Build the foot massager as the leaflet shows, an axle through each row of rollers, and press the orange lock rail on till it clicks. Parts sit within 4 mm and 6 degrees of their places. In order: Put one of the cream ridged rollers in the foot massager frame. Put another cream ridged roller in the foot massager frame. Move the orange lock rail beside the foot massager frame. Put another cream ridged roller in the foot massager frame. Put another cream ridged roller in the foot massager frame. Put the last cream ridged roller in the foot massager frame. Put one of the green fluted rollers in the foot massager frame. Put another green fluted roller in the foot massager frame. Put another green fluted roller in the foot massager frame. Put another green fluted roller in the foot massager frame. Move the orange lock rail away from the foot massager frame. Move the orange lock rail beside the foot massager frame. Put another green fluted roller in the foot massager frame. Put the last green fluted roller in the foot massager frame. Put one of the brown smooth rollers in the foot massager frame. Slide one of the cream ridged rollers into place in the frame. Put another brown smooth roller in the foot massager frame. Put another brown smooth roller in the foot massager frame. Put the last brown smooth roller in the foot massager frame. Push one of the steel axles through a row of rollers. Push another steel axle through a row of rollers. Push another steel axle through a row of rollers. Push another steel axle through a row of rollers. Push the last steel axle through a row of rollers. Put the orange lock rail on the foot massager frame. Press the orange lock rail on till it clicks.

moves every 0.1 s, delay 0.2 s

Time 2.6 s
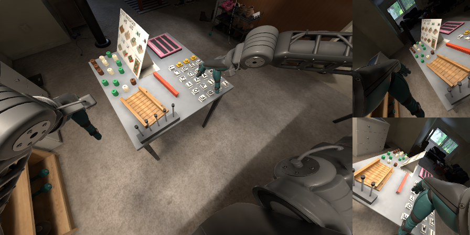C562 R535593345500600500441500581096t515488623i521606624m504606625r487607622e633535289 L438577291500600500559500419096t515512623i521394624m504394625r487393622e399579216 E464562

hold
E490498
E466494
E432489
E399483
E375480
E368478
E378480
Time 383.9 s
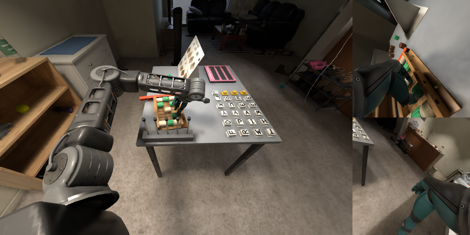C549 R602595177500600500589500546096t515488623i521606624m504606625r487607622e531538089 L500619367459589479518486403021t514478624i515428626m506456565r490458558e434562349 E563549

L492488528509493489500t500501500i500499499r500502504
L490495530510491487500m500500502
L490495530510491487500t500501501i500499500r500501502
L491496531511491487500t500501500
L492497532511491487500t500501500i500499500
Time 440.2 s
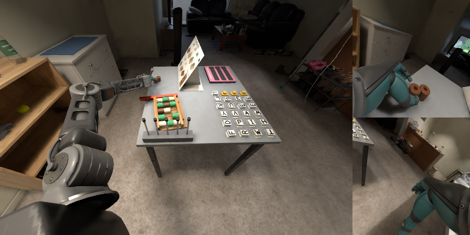C549 R601598178500600500590500544096t515488623i521606624m504606625r487607622e528540092 L458629469550556566580500440028t515483624i515423625m506457574r490460566e412577347 E563549

L503508503
L502505502
L501503501
hold
hold
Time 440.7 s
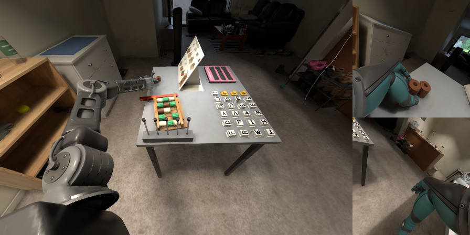C549 R601598178500600500590500544096t515488623i521606624m504606625r487607622e527540092 L460633470549556566580500440028t515483624i515423625m506457574r490460566e415576349 E563549

Lt501495500i500505500
hold
Lt500495500i500505500
Lt500496500i500505500
Lt500497500i500505500
Lt500496500i500505500
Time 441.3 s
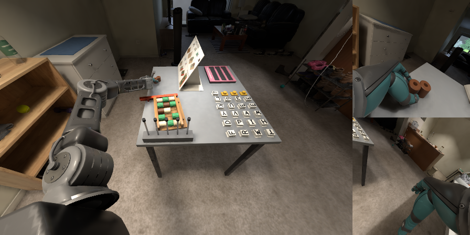C549 R601598178500600500590500544096t515488623i521606624m504606625r487607622e528540092 L460633470549556566580500440020t515478624i515428626m506457574r490460566e416576349 E563549

Lt500497499i500504499
Lt501492498i501508498m500500498r500500498
Lt501486497i502513496m500500497r500500497
Lt501486497i502513497m500500497
Lt501485497i502513497m500500497r500500497
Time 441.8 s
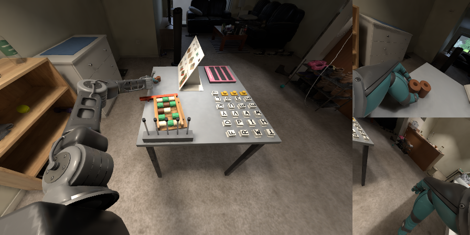C549 R601598178500600500590500544096t515488623i521606624m504606625r487607622e528540092 L460633470549556566580500440018t515477624i515431625m506457573r490460565e416576349 E563549

Li501513497m500500497r500500497
Lt501486497m500500497
Lm500500497r500500497
hold
L500498500m500500497r500499497
L500492498
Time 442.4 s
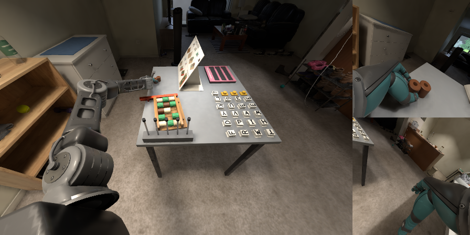C549 R601598178500600500590500544096t515488623i521606624m504606625r487607622e528540092 L460633470549556566580500440017t515476624i515431625m506457568r490460560e416576349 E563549

L500484497m500500497
L499476496m500499498r500499499
L500469495e484500493
L502465490498502503500
L505465483496503506500m500499499r500499499
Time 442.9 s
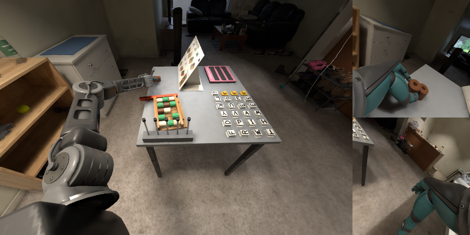C549 R601598178500600500590500544096t515488623i521606624m504606625r487607622e528540092 L460627469549557566580500440017t515476624i515431625m507456564r490459557e412576347 E563549

L509474474494505509500
L512486468492506512500
L514494467490507514500
L515496469489508515500
L515497469489508515500
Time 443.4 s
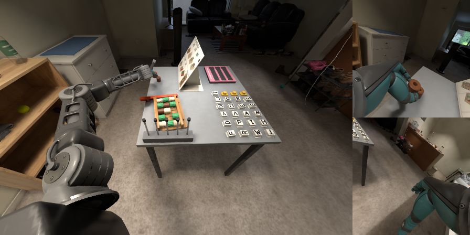C549 R600599178500600500590500544096t515488623i521606624m504606625r487607622e528540092 L462614459546567558576504435018t515476624i515431625m506455563r490457556e403578343 E563549

L515497468490507515500
L515497467490507514500
L515496467490507514500
L516496467489508515500
L516496468490508515500
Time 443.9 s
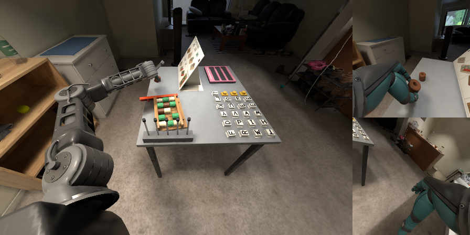C549 R601599178500600500590500544096t515488623i521606624m504606625r487607622e528540092 L469612441532586540565511425018t515476624i515431625m506455563r490457556e402577342 E563549

L515497468490507514500
L514497468490507514500
L514497467489507515500
L514498468489507515500
L515498468489507515500
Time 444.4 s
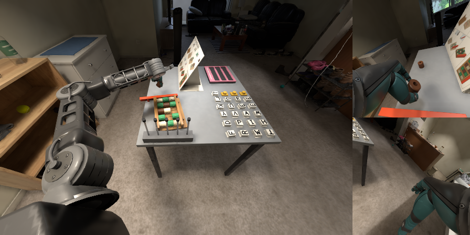C549 R601599178500600500590500544096t515488623i521606624m504606625r487607622e528540092 L475611424512597522552513415018t515476624i515431625m506455563r490457556e405575344 E563549

L515498468490507514500
L516497468490507514500
L517497469490507515500
L517497469490507515500
L516498469490507514500
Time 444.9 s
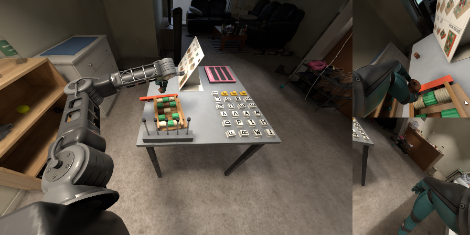C549 R600599178500600500590500544096t515488623i521606624m504606625r487607622e528540092 L481610406488599504537509408018t515476624i515431625m506455563r490457556e412573347 E563549

L511499477492505510500
L506500487495503506500
L503499493497501503500
L504500493498501502500
Re499500500 L506500493498502502500t499486497e505491501
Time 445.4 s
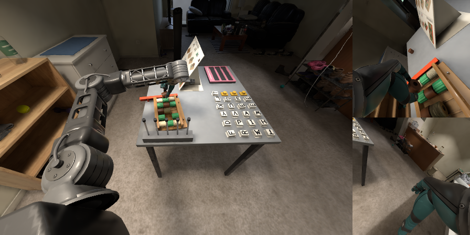C549 R600599178500600500590500544096t515488623i521606624m504606625r487607622e528540092 L487609393467594493526502404018t515476624i515431625m506455563r490457556e421570351 E563549

Re499500500 L504500493498502503500e504486501
L501497494498501503500e503482499
L500497494498501504500e503483500
L500498494498501504500e504487500
L502500493497501504500t502486497e504491500
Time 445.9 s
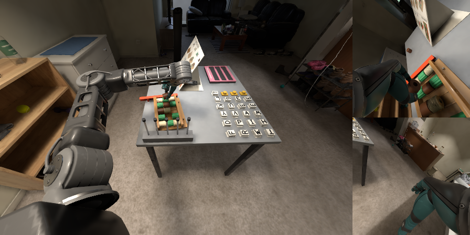C549 R601599178500600500590500544096t515488623i521606624m504606625r487607622e527540092 L489608390464593491524500403018t514476624i515431625m506455563r490457556e423567351 E563549

L506502484495503506500e511484501
L510503472493505510500e519473501
L511508468493506511500e521474501
L508515470494504508500e518485501
L504519476496502505500e511498501
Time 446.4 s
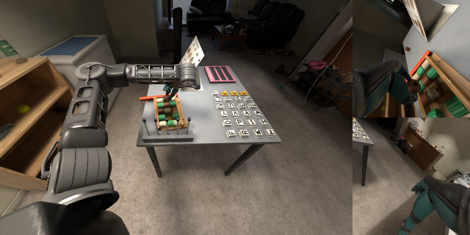C549 R601598178500600500590500544096t515488623i521606624m504606625r487607622e528539092 L490608382453587487520496402018t514476624i515431625m506455563r490457556e428558351 E563549

L501521481e505507502
L500520486e502512503
L501516488e501509502
L501512493
hold
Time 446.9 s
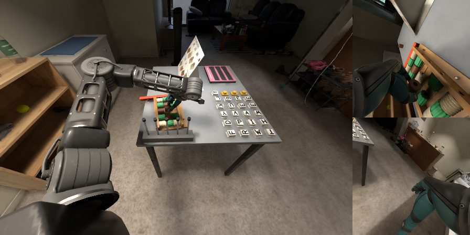C549 R601598178500600500590500544096t515488623i521606624m504606625r487607622e527539092 L492618370445582485516493402018t514476624i515431625m506455563r490457556e433557352 E563549

hold
hold
hold
L500500499
L500501498
L501503498
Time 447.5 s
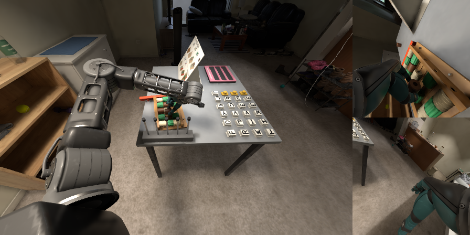C549 R602596177500600500589500546096t515488623i521606624m504606625r487607622e531537089 L490617365446582483519492402018t514476624i515431625m506455563r490457556e431555347 E563549

L501504498
L500504499e500505501
L500505499e499506501
L500506500e499506501
L500506500e500505501
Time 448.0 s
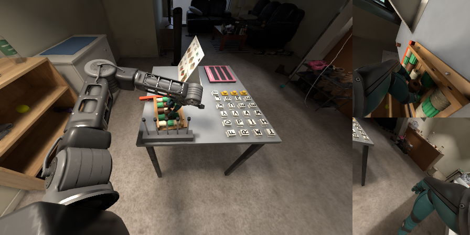C549 R602596177500600500589500546096t515488623i521606624m504606625r487607622e531537089 L490619364446582483519492402018t514476624i515431625m506455563r490457556e432556348 E563549

L500505500e500504501
L500504500e500504501
L500504500
L500504500
L500505500
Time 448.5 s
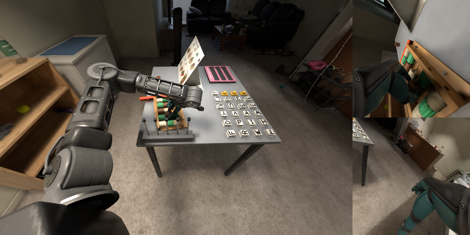C549 R601599178500600500590500544096t515488623i521606624m504606625r487607622e527540092 L492624367445582484517492402018t514476624i515431625m506455563r490457556e434561353 E563549

L501505500
L500505500
L500505500
L499505500
L500505499
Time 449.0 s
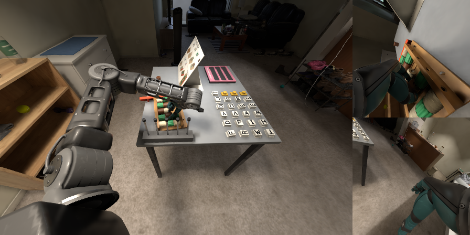C549 R601599178500600500590500544096t515488623i521606624m504606625r487607622e527540092 L492627367446582484517492402018t514476624i515431625m506455563r490457556e434562353 E563549

L500503499t503486497
L500502500e499504500
L500502500e499505500
L500503500e500503500
L500503500e500502501
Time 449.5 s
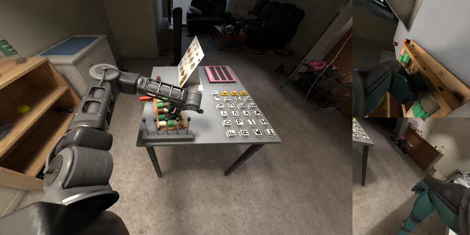C549 R601599178500600500590500544096t515488623i521606624m504606625r487607622e527539092 L492629367446582484517492402018t516476624i515431625m506455563r490457556e435563353 E563549

Re501498500 L501503500t500486496e500501501
L500502500
hold
hold
hold
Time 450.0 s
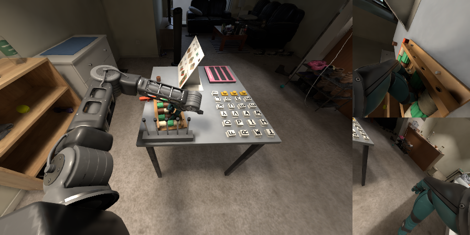C549 R600599178500600500590500544096t515488623i521606624m504606625r487607622e528540092 L492630367445582485517492402018t515476624i515431625m506455563r490457556e435564354 E563549

Lt501489497i502512497
Lt500495499i501505499
Lt500501500i500499500
Lt500501500i500498500
Lt500501500
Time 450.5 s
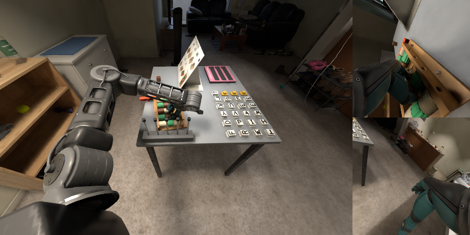C549 R601598178500600500590500544096t515488623i521606624m504606625r487607622e527540092 L492630367445582484517492402020t515477624i515429625m506455563r490457556e435564354 E563549

hold
hold
L502494501
L503487501
L504479503e501490499
L504475505m500501502r500501502e501484498
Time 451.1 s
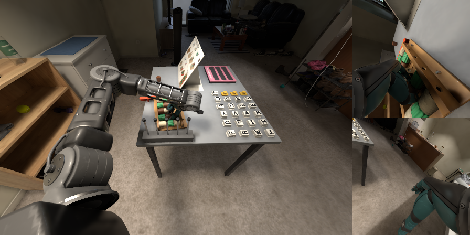C549 R600598178500600500590500544096t515488623i521606624m504606625r487607622e527540092 L493628367446582484517492402021t515477624i515429625m506455563r490457556e435563353 E563549

L502470510502499497500m500501505r500501505e496482497
L499471515504497494500t500501500i500499500m500502507r500501506e489488496
L494479521507495491500m500501507r500501506e481503497
L490491525509493488500t500502500i500498500m500500506r500501505e475519497
L487496527510493487500i500499500m500499504r500501504e472526497
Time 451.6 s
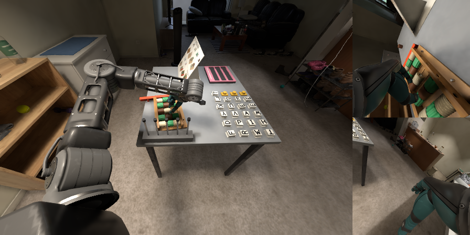C549 R601599178500600500590500544096t515488623i521606624m504606625r487607622e527540092 L494617371449585486518494402020t515478624i515429625m506456567r490458560e433558352 E563549

L487497527511493487500i500499500m500500502e473527495
L487497527511493487500m500500502e475524494
L488497527511493486500t500502500i500499500e477522493
L487497527511493486500e478520492
Re500497500 L487498526511493486500i500499500e480516491
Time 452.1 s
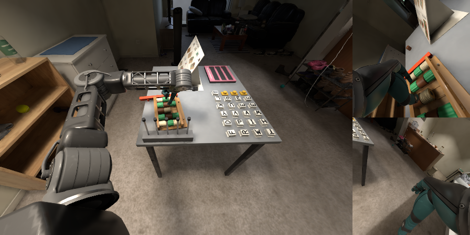C549 R602596177500600500589500546096t515488623i521606624m504606625r487607622e531537089 L486610383474596497533506406023t515479624i515426625m507457574r490460566e416568344 E563549

L487498526511493486500
L487498527511492487500t500501500i500499500
L488497527511492486500
L489498527511493487500t500501500i500499500
L489498527510493487500
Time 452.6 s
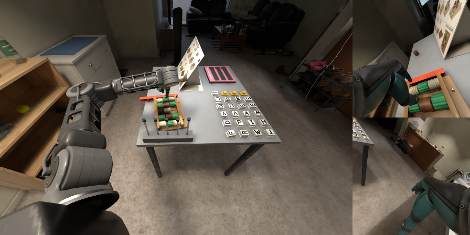C549 R600599178500600500590500544096t515488623i521606624m504606625r487607622e527540092 L484613400495599512544512411025t515481624i515425625m507457575r490460566e410577346 E563549

L489498527510493486500t500501500i500499500
L489498527511493486500
L488499527511493486500t500502500i500499500
L488500528511493486500
L487503531511493486500i500499500
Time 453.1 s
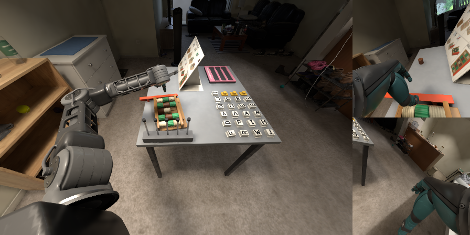C549 R601599178500600500590500544096t515488623i521606624m504606625r487607622e527540092 L479611414517594529558515420027t515482624i515424625m507457575r490460566e403583342 E563549

L486506536511492487500
L485510540510493487500
L486512542509494487500
L486513542509494488500
L486513542509494489500
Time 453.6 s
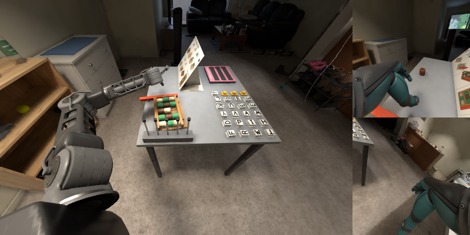C549 R601599178500600500590500544096t515488623i521606624m504606625r487607622e527540092 L474613432533581548571512431029t515484624i515423625m507457575r490460566e401585340 E563549

L486513543509494490500
L486513543509494490500e515484512
L486512542508494489500e519481513
L488512539507495490500
L490510536507495491500
